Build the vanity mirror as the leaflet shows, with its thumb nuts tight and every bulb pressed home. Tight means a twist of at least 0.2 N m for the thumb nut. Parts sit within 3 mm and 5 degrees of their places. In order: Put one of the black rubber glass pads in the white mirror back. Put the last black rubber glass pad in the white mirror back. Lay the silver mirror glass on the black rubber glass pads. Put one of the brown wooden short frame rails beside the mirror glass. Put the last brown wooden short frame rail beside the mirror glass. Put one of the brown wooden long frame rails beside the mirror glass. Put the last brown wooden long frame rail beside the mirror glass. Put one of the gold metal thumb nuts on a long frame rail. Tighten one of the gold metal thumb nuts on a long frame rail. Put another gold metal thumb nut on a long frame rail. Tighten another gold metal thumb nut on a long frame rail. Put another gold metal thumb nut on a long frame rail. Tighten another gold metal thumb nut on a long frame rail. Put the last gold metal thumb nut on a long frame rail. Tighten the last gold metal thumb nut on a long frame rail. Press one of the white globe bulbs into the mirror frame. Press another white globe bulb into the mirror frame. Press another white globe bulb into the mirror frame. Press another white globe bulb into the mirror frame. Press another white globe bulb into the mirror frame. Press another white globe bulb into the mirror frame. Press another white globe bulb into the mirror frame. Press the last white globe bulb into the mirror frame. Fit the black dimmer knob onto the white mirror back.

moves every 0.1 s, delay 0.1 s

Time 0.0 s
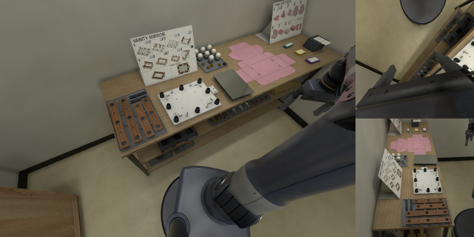C558 R614614326500600500402500519110e557530269

hold
B503499504
B512495516
B524491531
B535488545
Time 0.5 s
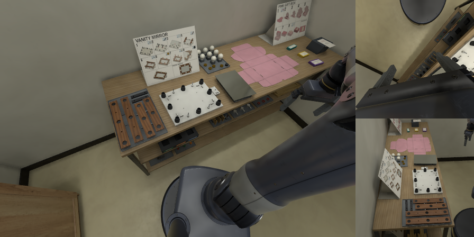C558 R614613326500600500402500519110e557530268

R501501502 B543485556
B550483564
B553482569
B554483570
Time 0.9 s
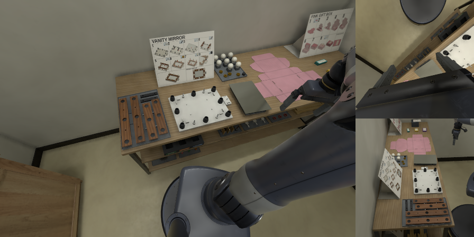C558 R614614326500600500402500519110e556530266

B552483567
B546485559
B539487551
B528490538
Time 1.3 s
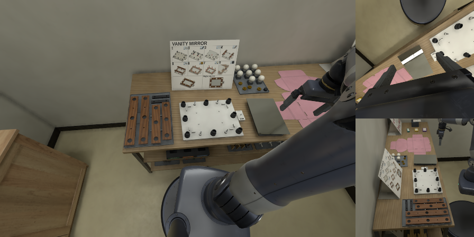C558 R614614326500600500402500519110e556530266

B517494523
hold
hold
hold
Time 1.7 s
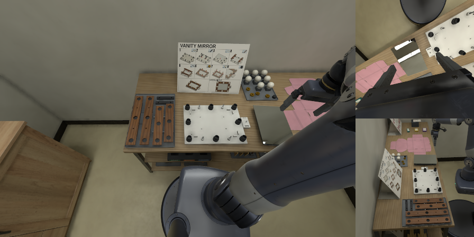C558 R614614326500600500402500519110e557530269

hold
R493495504500497500500
R482490508500493500500
R467492516500486500500
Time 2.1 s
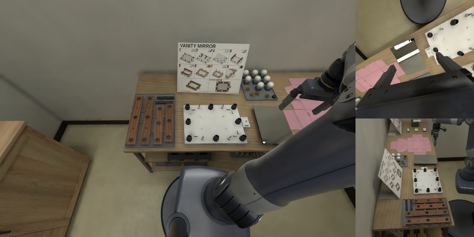C558 R612612327500600500401500516110e556530269

R454498524500479500460
R446499528500476500460
R443499529500476501460
R443499530500475501460
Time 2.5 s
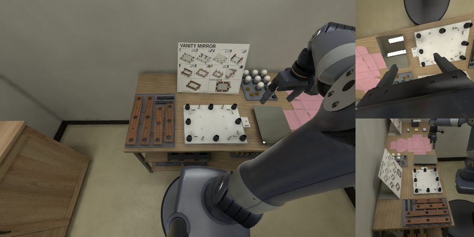C558 R591611338501600500401501485094e551529268

R441500532500474501460
R442500531500475501460
R442501530501476501460
R443501529501475501467
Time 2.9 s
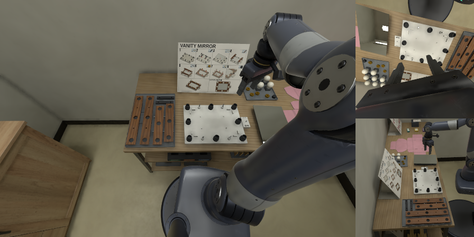C558 R566611351500600499414500449058e547529272

R442501528500475501500
R442501529500475501500
R441501530501475501500
R441500530501475501500
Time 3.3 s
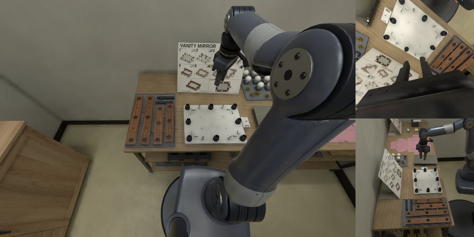C558 R540611364500600499439500420029e542532281

R442499529500475500500
R444499528500475500500
R444501528500475501500
R447508528500477501500
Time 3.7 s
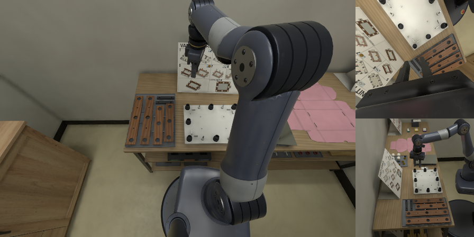C558 R514611377501600500474500403029e534537294

R449517528501480501500
R457535523501486501500
R468551517500493501500
R476558512
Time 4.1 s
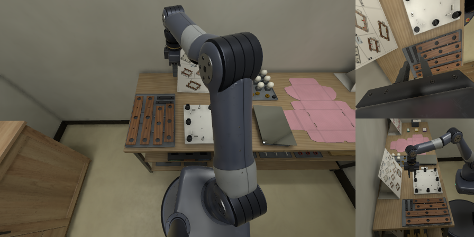C558 R494622387501600499499499400029e523548308

R479560509
R481559508
R481559509
R481557509
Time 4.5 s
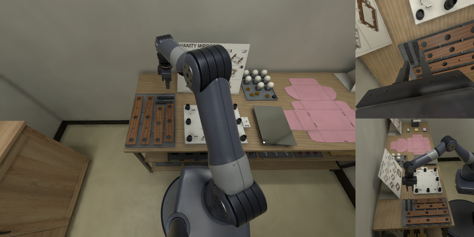C558 R484649392500600499500499400029e516560318

R482554508501500500500
R487542506
R491527504
R496513502
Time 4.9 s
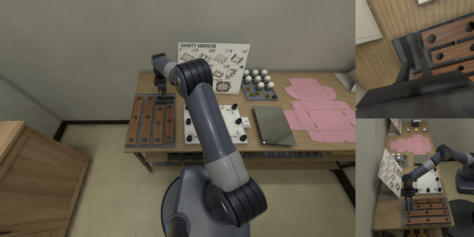C558 R477670395501600499500499400029e509574326

hold
hold
hold
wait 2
R501498498
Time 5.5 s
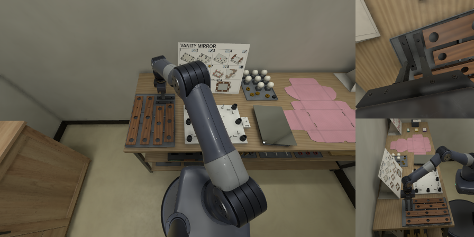C558 R476672396500600500500500400029e508576327

hold
hold
hold
R501503490
R502509482
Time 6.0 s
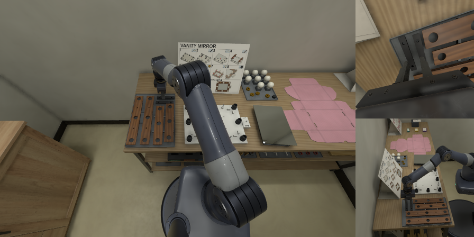C558 R476672396500600500500500400029e508576327

R502516484500499501500
R503520491
R502518496
R501513498
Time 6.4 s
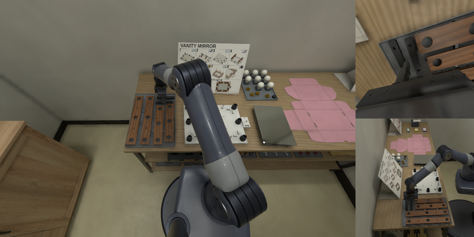C558 R477678390499600500501500400029e508574326

R501507499
hold
hold
hold
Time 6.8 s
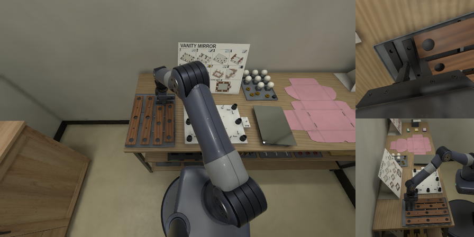C558 R477682390499600500501500400029e508576327

R501499499500500500470
hold
hold
hold
hold
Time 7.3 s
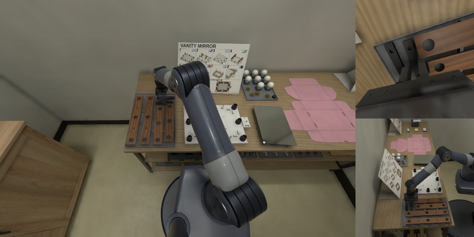C558 R477682390499600500501500400019e508576327

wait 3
R500488499
R501475499
R505459497501503500500
R512453493500509500500
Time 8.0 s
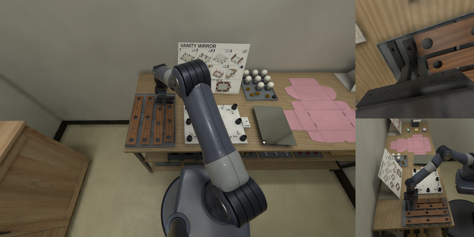C558 R477677390499600500501500400019e508573325

R527466481500522500500
R542487470500535500500
R549495464500541500500
R551496463499542500500
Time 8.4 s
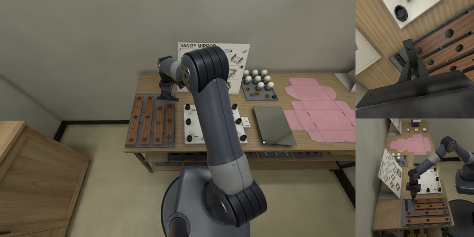C558 R488664383499600501469501405019e516558317

R552498463499542500500
R552500463499542500500
R553500462499543500500
R551500464500541500500
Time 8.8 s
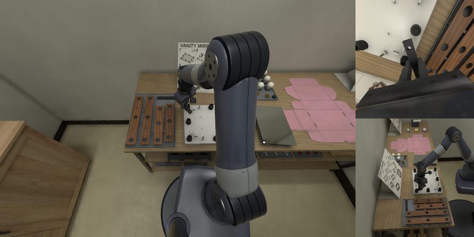C558 R510663367499600501418499443019e528546307

R545508468500536499500
R536518474499530499500
R521523485499517500500
R507522495500505500500
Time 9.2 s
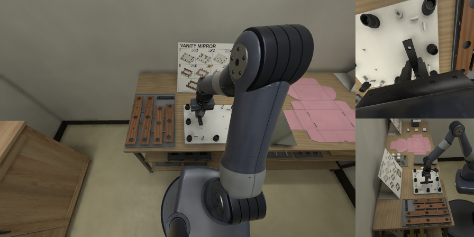C558 R530667353499600500400499495019e536542302

R501513499
hold
hold
R502503499
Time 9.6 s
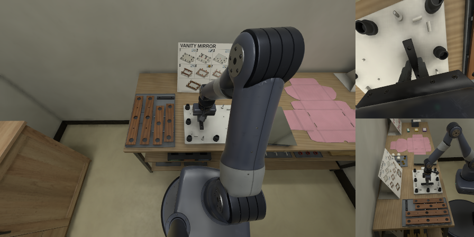C558 R532674352500600500400500499019e537544306

R503506499501500500500
R503507499
R503506499
R502507498
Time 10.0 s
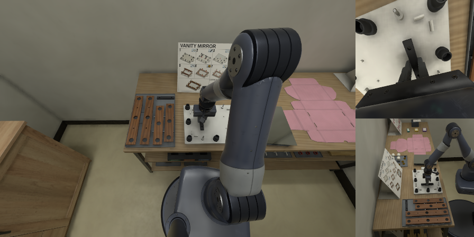C558 R532676352500600501400500499019e537545307

R501507498
R500504499
hold
hold
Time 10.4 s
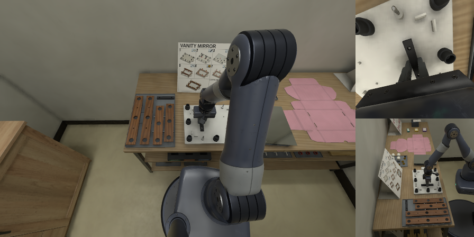C558 R533679352500600501400500499019e537546309

R501500499500499500514
R501500499500500500513
R500500499500500500500
R500499499
R501497499
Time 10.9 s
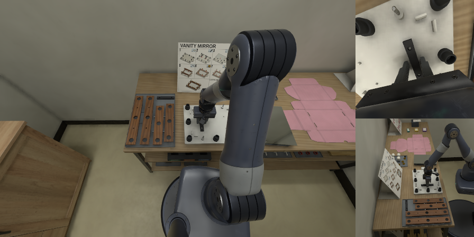C558 R533679351500600501400500499032e537547309

R501489500
R499479501500499500500
R491471508500492500500
R480470517500483500503
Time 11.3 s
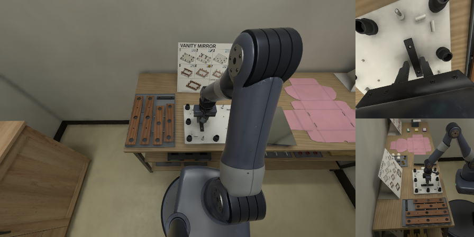C558 R532674352500600501400500498032e537544306

R468482529500473500500
R459495538500466500495
R456501540500463500500
R456500539500463500500
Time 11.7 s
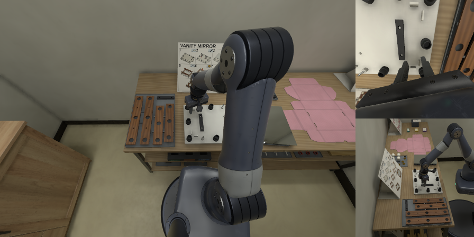C558 R519666364500600501408500461031e531545307

R456500539500463500500
R456500539500463500500
R455500539500462500500
R454501538500463500500
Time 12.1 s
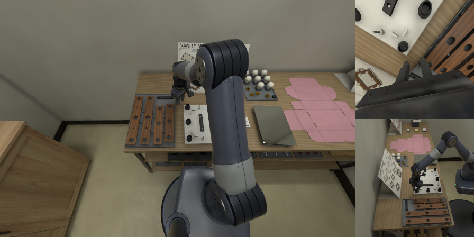C558 R500666381500600500444500417030e521557317

R457503536501465500500
R462506534501469501500
R477511522501481501500
R491515509501492501500
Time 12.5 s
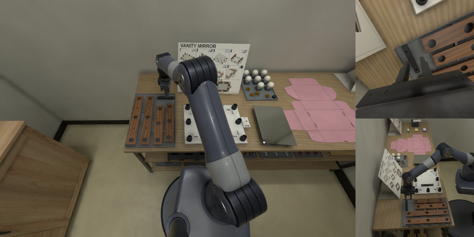C558 R480668397500600500494500400030e511574327

R499509502
hold
hold
R501499499500500500500
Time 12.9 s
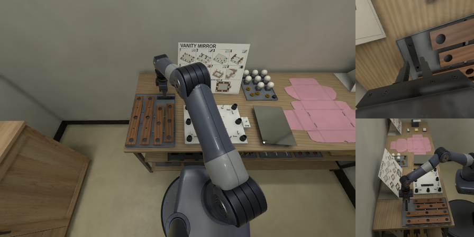C558 R478673400500600500501500400030e509579329

hold
hold
R501506500
R501513500
R502516500
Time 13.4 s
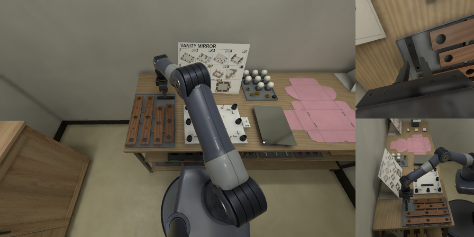C558 R478674400500600500501500400030e509580329

R502515499
R501513499
R500510499
R500505499
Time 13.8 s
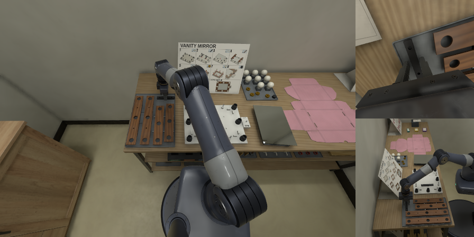C558 R478681400500600500501500400030e509584331

hold
R501499499
R501498499500500500470
hold
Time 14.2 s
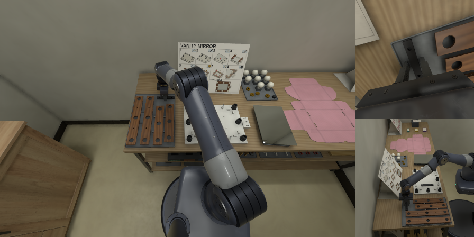C558 R478682400500600500501500400030e509584331

hold
hold
hold
hold
R502488498
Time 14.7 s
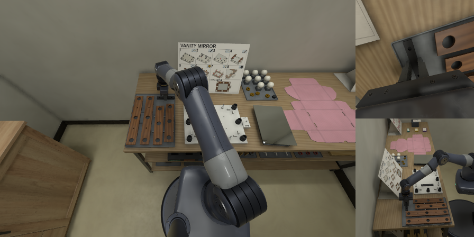C558 R478682400500600500501500400019e509584331

R504475497
R511461494501503500500
R520457490500508500500
R535466482500517500500
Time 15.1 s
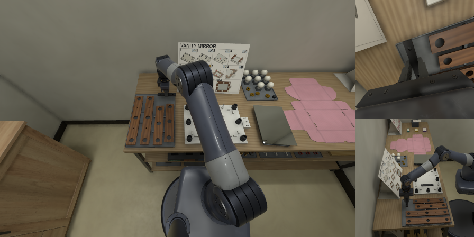C558 R482670398500600501497501400019e511577328

R548482475500525500500
R555492470500529500500
R555497469499529500500
R557499468499530500500
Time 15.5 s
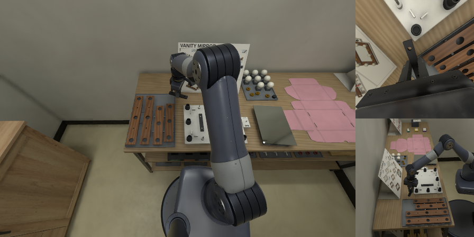C558 R502663388500600501461501408019e521560320

R558499468500530500500
R557500469500530500500
R557500469499530499500
R557500468499530499500
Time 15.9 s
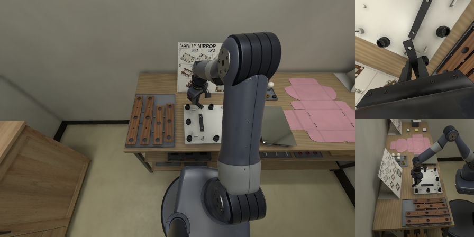C558 R527663375499600501424500435019e534549312

R557500468500530500500
R556499469500530500500
R555499469500529499500
R551508471500524499500
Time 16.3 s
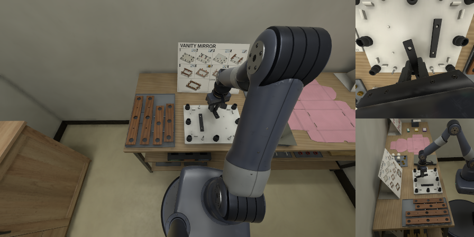C558 R552663361499600501403500476019e545543305

R543519476500518500500
R529523484499510500500
R514519492499503499500
R505511497500501499500
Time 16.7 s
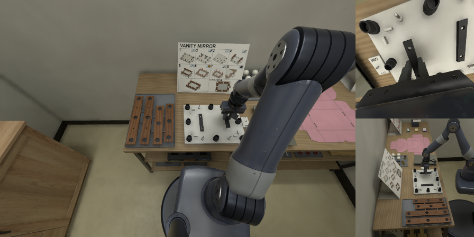C558 R567671352499600500400499499019e555543304

R501503499
hold
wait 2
R500500500
R500502500
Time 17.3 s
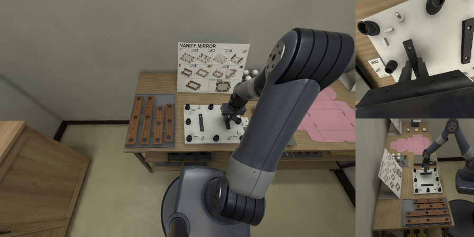C558 R568673352500600500400500499019e556545305

R499505499
R498507499500499500500
R499507499
R500507499
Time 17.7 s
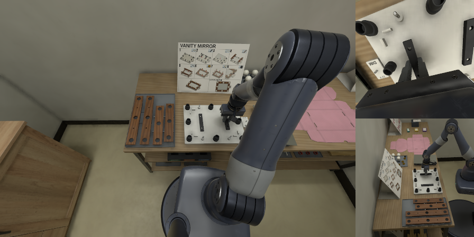C558 R568675352500600500400500499019e556546307

R500507499
R499506499
hold
hold
